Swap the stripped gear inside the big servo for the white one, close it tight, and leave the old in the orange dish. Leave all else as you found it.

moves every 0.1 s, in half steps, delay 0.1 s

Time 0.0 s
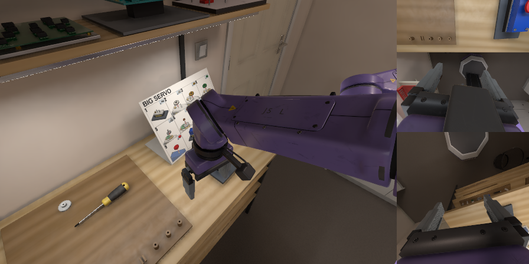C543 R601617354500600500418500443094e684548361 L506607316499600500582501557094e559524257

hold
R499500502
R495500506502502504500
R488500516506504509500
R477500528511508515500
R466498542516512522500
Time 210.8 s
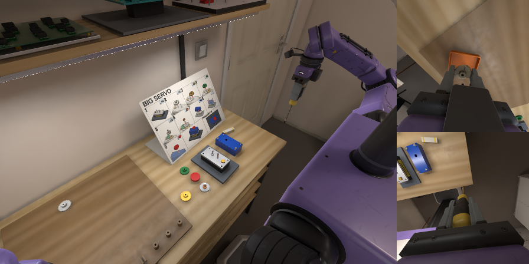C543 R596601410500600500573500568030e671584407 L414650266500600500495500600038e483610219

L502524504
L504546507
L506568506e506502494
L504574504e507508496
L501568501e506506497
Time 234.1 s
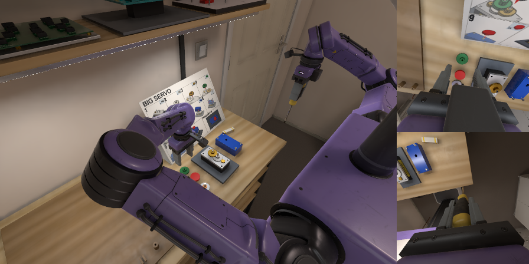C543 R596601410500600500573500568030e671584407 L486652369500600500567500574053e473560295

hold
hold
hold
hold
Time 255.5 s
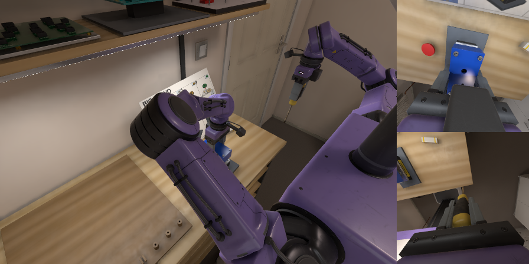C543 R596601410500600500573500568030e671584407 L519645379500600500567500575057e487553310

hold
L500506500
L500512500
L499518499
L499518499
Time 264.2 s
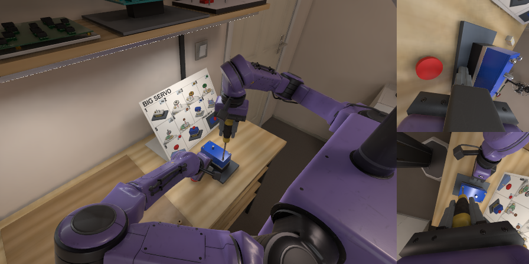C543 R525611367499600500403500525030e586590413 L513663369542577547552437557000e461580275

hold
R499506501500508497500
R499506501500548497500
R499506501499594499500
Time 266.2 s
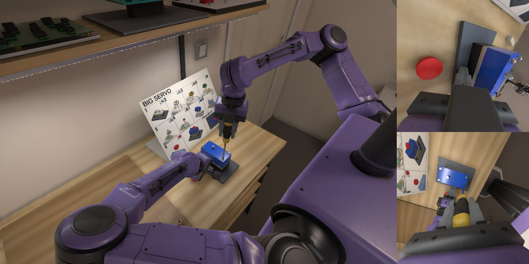C543 R525611366499600500590501456030e600547403 L513663369542577547552437557000e461580275

R499506501499664499500
R500506503499662499500
R500506503499664499500e508440430
R500506503499662499500
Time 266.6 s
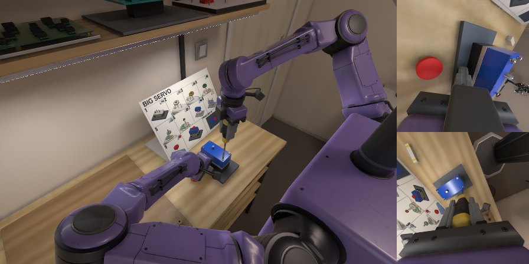C543 R525611367499600500525500403030e602537394 L513663369542577547552437557000e461580275

R500506503499664499500
R501506501499664499500e502450414
R501506501500664500500
R501506501500662500500e498464415
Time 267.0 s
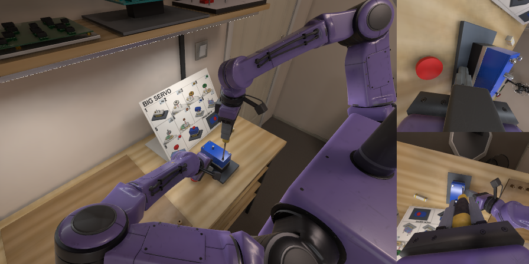C543 R525611367500600500443500418030e603529381 L513663369542577547552437557000e461580275

R500506503500662500500e497476439
R500506503499664499500e496490466
R500506503499664499500e497496486
R500506503500656500500e497494477
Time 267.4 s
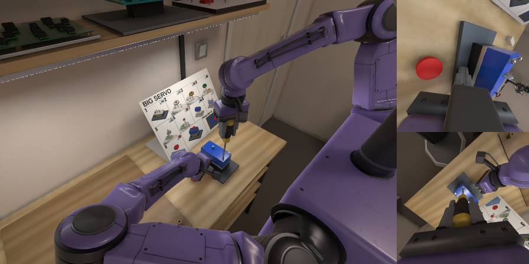C543 R525611367500600500401500489030e603526374 L513663369542577547552437557000e461580275

R501506501500616500500
hold
R500504500501530499500
hold
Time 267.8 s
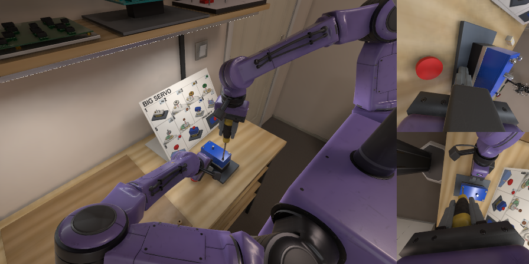C543 R525611367499600500407500537030e603525371 L513663369542577547552437557000e461580275

hold
hold
R500494503
R500484503500492500500
R500482503500452500500e506508531
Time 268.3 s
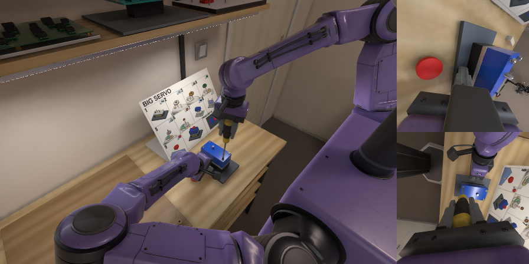C543 R525611367500600500408500539030e603525371 L513663369542577547552437557000e461580275

R499486501500406500500e504518559
R500494500500368500500e502530582
R499498501499350499500
R499500501500344500500e495546589
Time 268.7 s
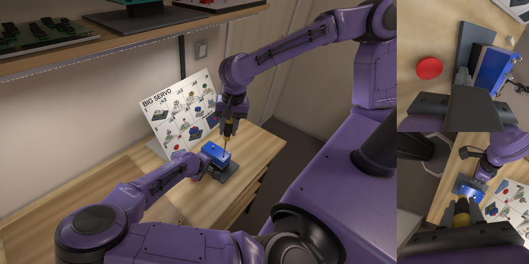C543 R525609367500600500400500492030e604528381 L513663369542577547552437558000e461580275

R499500501500342500500
R499500501500342500500e492558584
R499500501500340500500
R499500501499340499500
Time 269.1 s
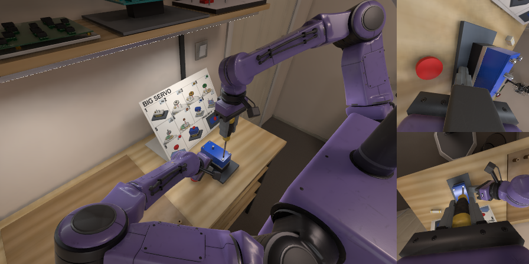C543 R525609367500600500440500420030e602536393 L513663369542577547552437558000e461580275

R499500501499340499500e486566567
R500500500500340500500
R500500500499340501500e483572558
R500500500499340501500
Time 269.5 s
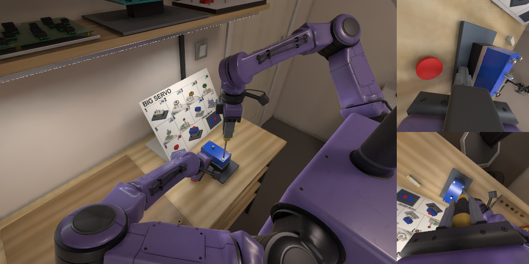C543 R525609367500600500521500402030e600546403 L513663369542577547552437558000e461580275

R500500500500340500500e480572544
R499500501500340500500
R499502501500340500500e475576535
R499500501500340500500
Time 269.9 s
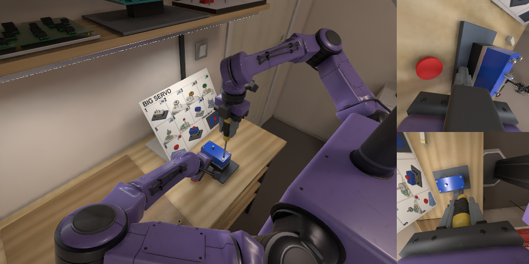C543 R525609367500600500587500451030e597557409 L513663369542577547552437558000e461580275

R499500501500340500500e475578526
R499500501500340500500
R500502500500340500500e473576516
R499502501500338500500
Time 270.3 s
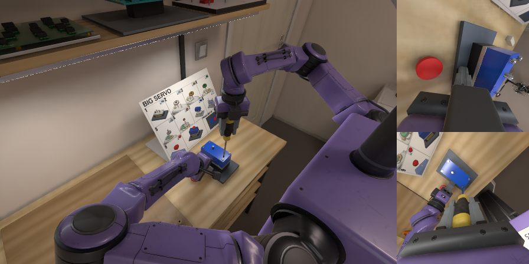C543 R525609367500600500594500534030e593569413 L513663369542577547552437558000e461580275

R500500500500338500500e470578508
R500500500500338500500
R500500500500340500500
R499502501500340500500e483540498
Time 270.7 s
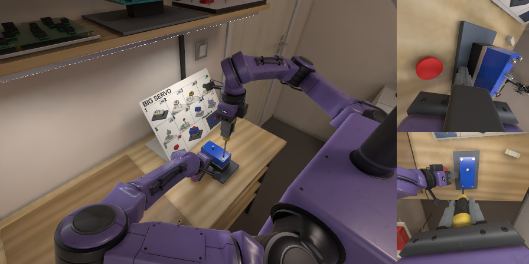C543 R525609367500600500535500594030e589580414 L513663369542577547552437558000e461580275

R499500501499340499500e494520500
R499500501499340499500e496506499
R499500501499340499500e500506500 Le499506501
R499500501499340501500
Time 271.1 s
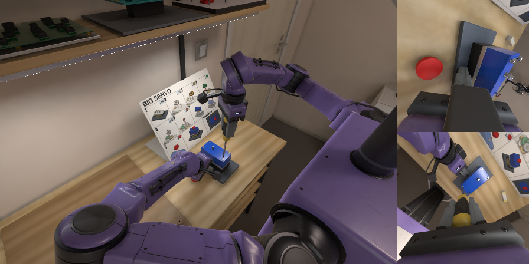C543 R525609367500600500452500588030e588583414 L513663369542577547552437558000e461580275

R499500501499348501500
R500500500500386500500
hold
hold
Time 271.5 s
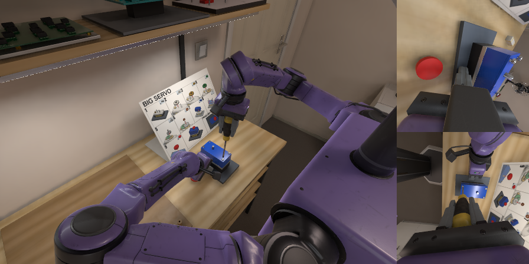C543 R525609367500600500405500532030e586587413 L513663369542578547552437558000e461581275

R499500501500490500500
hold
hold
hold
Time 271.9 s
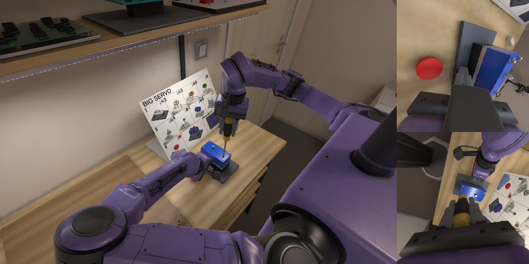C543 R525609367500600500403500525030e586588413 L513663369542577547552437558000e461581275

R500510500
R500520500500508500500
R500520500500548500500
R500514500500594500500e511478505
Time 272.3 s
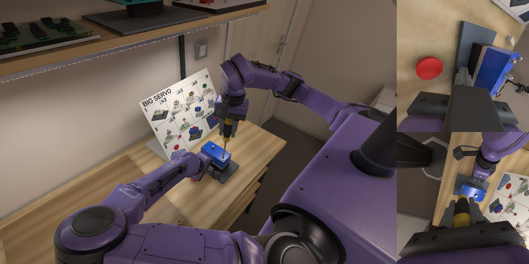C543 R525611367500600500405500530030e586589413 L513663369542577547552437558000e461581275

R500506500500632500500
R500504500500650500500
R499504501499658499500e526428502
R499506501499660499500
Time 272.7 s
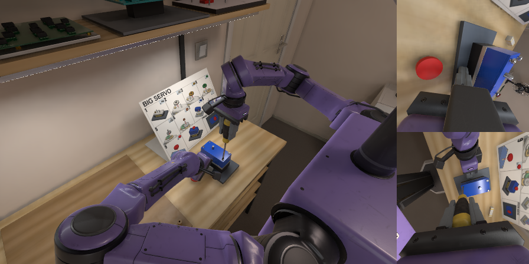C543 R525611366499600500449500586030e590580414 L513663369542577547552437557000e461581275

R499504501499660499500e524430495
R499504501499662499500
R499506501500662497500
R499506501500662497500e521426481
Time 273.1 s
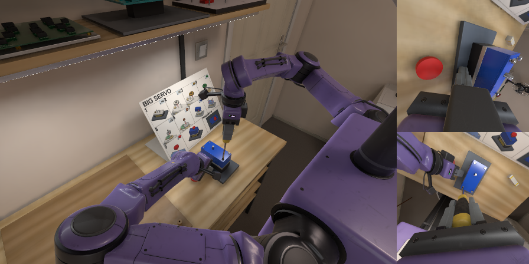C543 R525611366499600500532500595030e594569413 L513663369542578547552437558000e461581275

R499506501499662499500
R499506501499660499500e519432474
R499506501499660499500
R499506501499660499500e518430464
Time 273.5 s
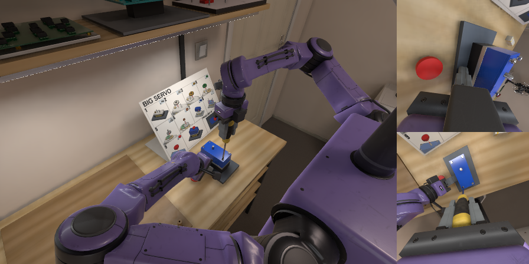C543 R525611366499600500592501538030e597558410 L513663369542578547552437557000e461581275

R499506501499662499500
R499506501499662499500e515432456
R500506500500662497500
R500506500499662499500e512436447
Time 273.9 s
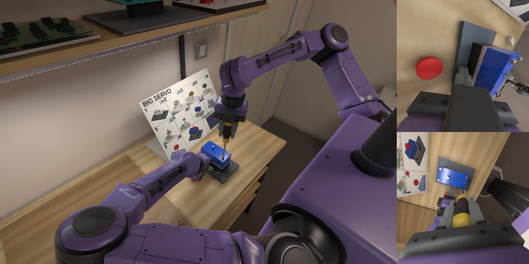C543 R525611367499600500589501455030e600546403 L513663369542578547552437557000e461581275

R501506501499662499500
R501506501499662499500e510440438
R501506501499662499500
R500506500499662499500
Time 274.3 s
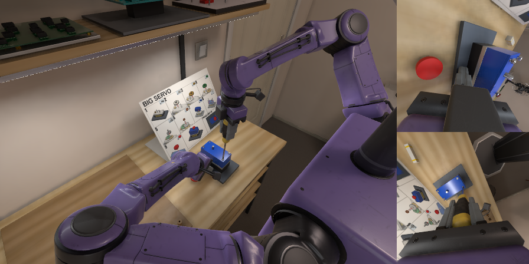C543 R525611367499600500524500403030e602537394 L513663369542577547552437557000e461581275

R500506500499660499500e504448418
R500506500499660499500
R500506500499660499500
R500504500499662499500e497468422
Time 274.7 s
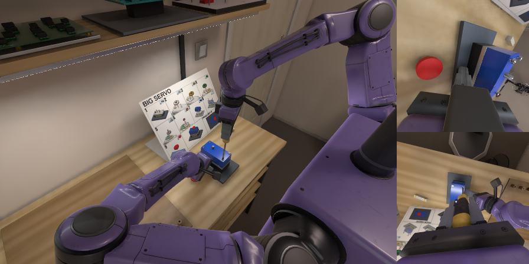C543 R525611367500600500443500418030e603528380 L513663369542578547552437558000e461581275

R500504500499662499500e497480448
R500504500500662500500e497492475
R500504500500662500500e498496487
R500504500500654500500
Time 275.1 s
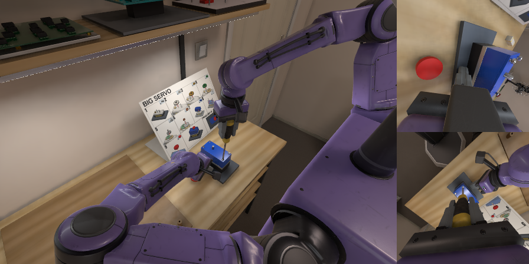C543 R525611367500600500401500490030e603526374 L513663369542577547552437558000e461581275

R500504500500614500500e497492472
hold
hold
hold
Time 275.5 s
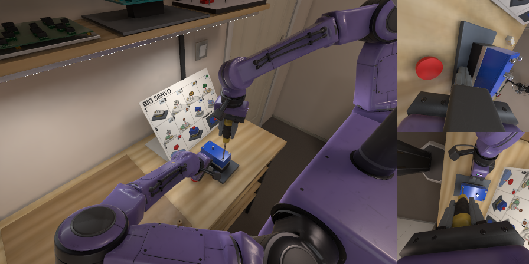C543 R525611366500600500407500538030e602525370 L513663369542577547552437557000e461581275

hold
hold
R499494501500500500500
R499484501500492500500
R500482500500452500500e507512542
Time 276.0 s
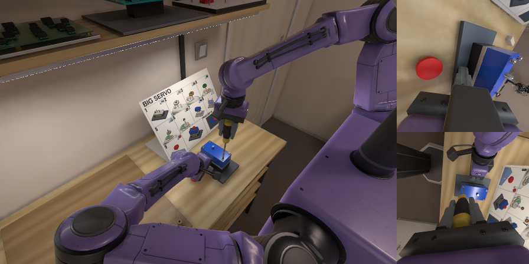C543 R525611367500600500408500539030e603525370 L513663369542577547552437558000e461581275

R500486500500406500500e505528579
R501494501499368499500e501540600
R500498503500348500500
R500500503500342500500e494552591
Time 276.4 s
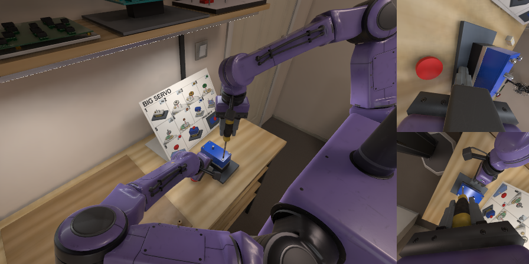C543 R525609367500600500402500482030e603529383 L513663369542578547552437558000e461581275

R499500501500340500500
R499500501500340500500
R499500501500340500500
R499500501500340500500
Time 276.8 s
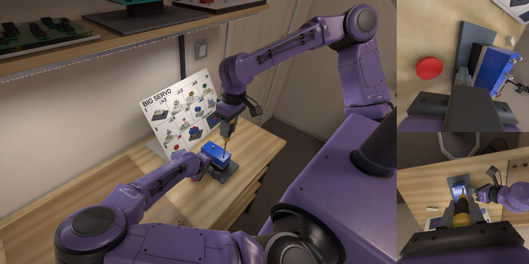C543 R525609367500600500449500414030e602537395 L513663369542578547552437558000e461581275

R500500500500340500500e484562560
R499500501500340500500
R499500501500340500500e480572556
R499500501500340500500
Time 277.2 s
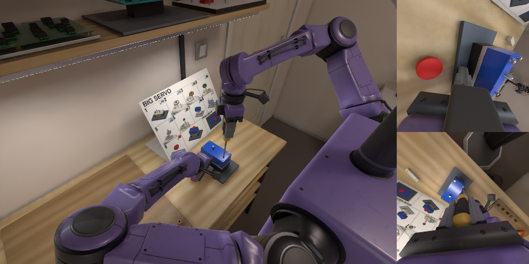C543 R525609367500600500531500405030e600547403 L513663369542578547552437558000e461581275

R499500501500340500500e477574544
R500500500500340500500
R500502500500340500500e477574533
R500502500500340500500
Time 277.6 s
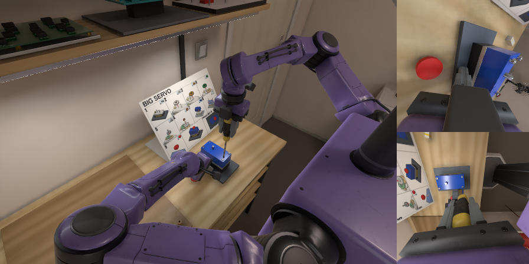C543 R525609366500600500592500461030e597558410 L513663369542577547552437558000e461581275

R499502501500340500500e474578525
R499500501500340500500
R499500501500340500500e473578516
R499500501500340500500
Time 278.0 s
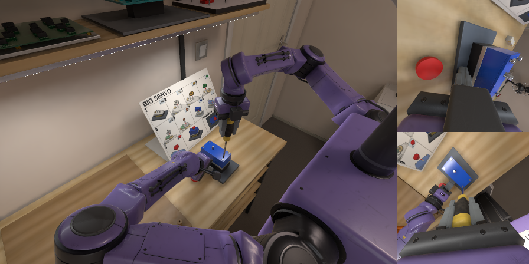C543 R525609367500600500590500544030e593569413 L513663369542577547552437558000e461581275

R499500501500338500500e472578506
R499500501500338500500
R499500501500340500500
R500500500500340500500e483542498
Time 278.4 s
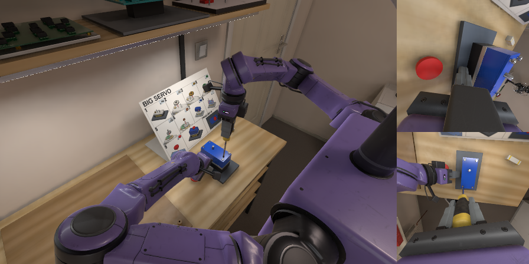C543 R525609367500600500525500597030e589581414 L513663369542577547552437558000e461581275

R500502500500340500500e493520499
R500502500500340500500e501502501
R499500501500340500500e500500500
R499500501500340500500
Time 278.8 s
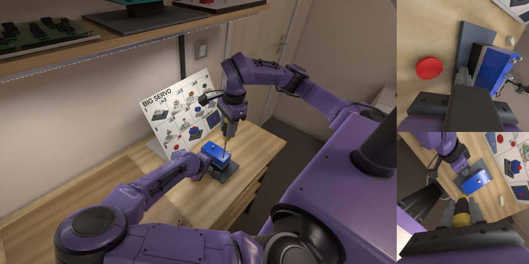C543 R525609367500600500443500582030e588583414 L513663369542577547552437558000e461581275

R499500501499348499500
R500500500499386499500
hold
hold
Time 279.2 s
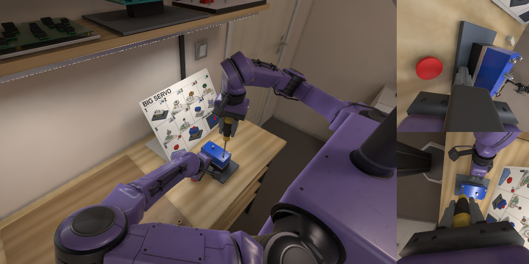C543 R525609367500600500404500529030e586587413 L513663369542577547552437558000e461581275

R499500501500490500500
hold
hold
hold
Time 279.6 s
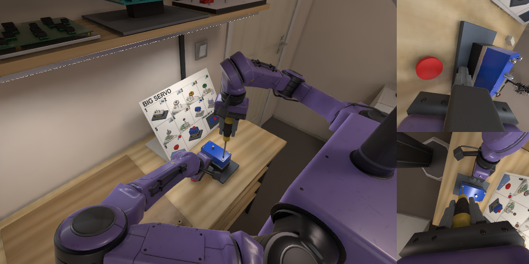C543 R525609367500600500403500525030e586588413 L513663369542577547552437558000e461581275

R500510500
R500520500500508500500
R499522501500548500500
R499514501500594500500
R499506501500632500500e519450507
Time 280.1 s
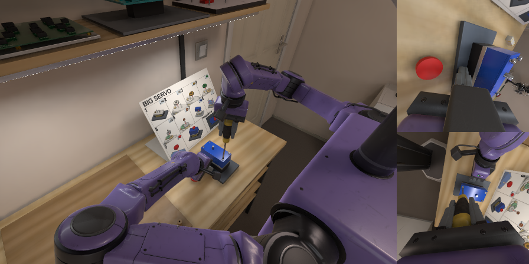C543 R525611367500600500409500542030e587587414 L513663369542577547552437558000e461581275

R499504501500650500500
R499504501500658500500
R499504501499660499500e527424498
R499504501500662497500e524424492
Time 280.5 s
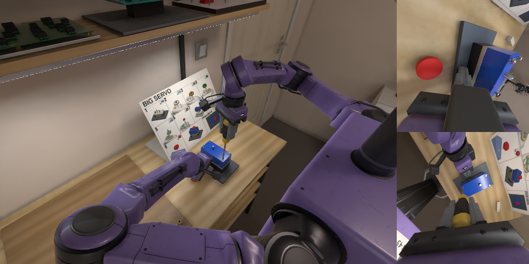C543 R525611366499600500468500595030e591577414 L513663369542577547552437557000e461581275

R499504501500662497500
R499504501500662497500e521426484
R500504500500660497500
R500504500500660500500e521430478
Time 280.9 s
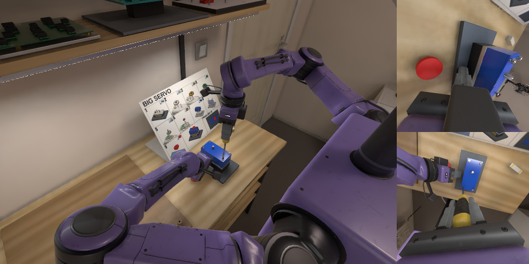C543 R525611366500600500551500586030e594565412 L513663369542577547552437557000e461581275

R500504500499660499500
R499504501499662499500e518432470 L500508500
R499504501499662499500
R499504501499662499500
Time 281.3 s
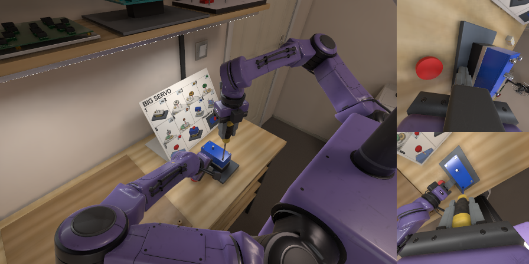C543 R525611367500600500598500518030e598554408 L513663369542577547552437557000e461581275

R499504501499660499500e516432454
R499504501500660500500
R500504503499660499500e513436446
R500504503499662499500
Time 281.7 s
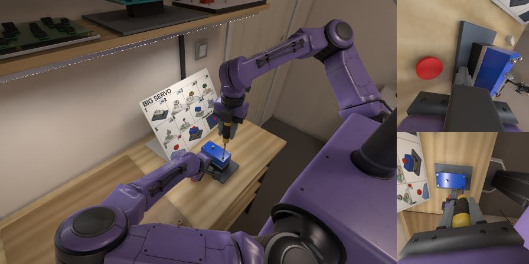C543 R525611367500600500578500437030e600544401 L513663369542577547552437557000e461581275

R500504500499662499500e510438435
R500504500501662499500
R500504500501660499500e505446422
R500504500499660499500
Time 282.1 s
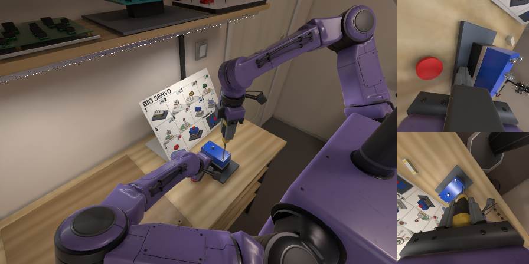C543 R525611367500600500503500400030e602534390 L513663369542577547552437557000e461581275

R500504503499660499500
R500504503499662499500e499456411
R500504500500662500500e498466421
R500504500501662499500e496478446
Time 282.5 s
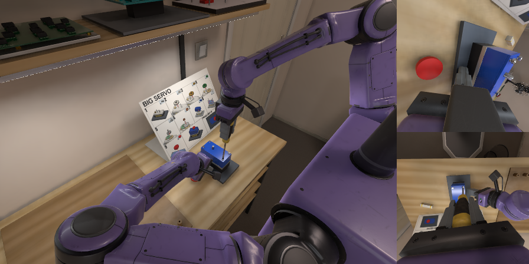C543 R525611367500600499426499432030e603527377 L513663369542577547552437557000e461581275

R500504500501660499500e498490470
R499504501500660500500e498496484
R499504501500652500500e497494472
R499504501500614500500
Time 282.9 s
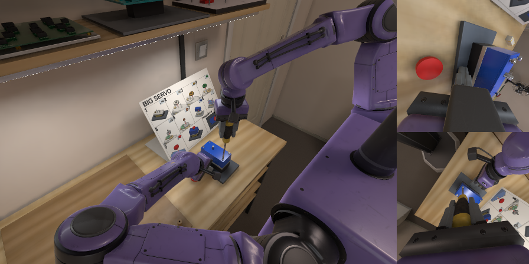C543 R525612367500600499401500511030e602526373 L513663369542577547552437557000e461581275

hold
R500504500
hold
hold
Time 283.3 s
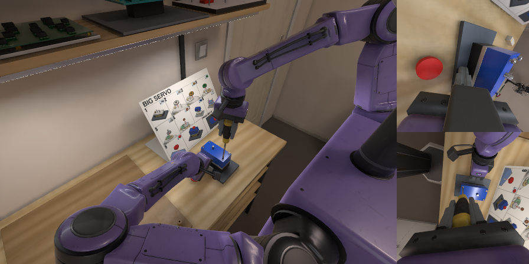C543 R525612367500600500408500539030e602525369 L513663369542577547552437557000e461581275

hold
R499494501
R499484501501490499500e505500513
R500482500501452499500e505514552
R500486500500406500500e505526582
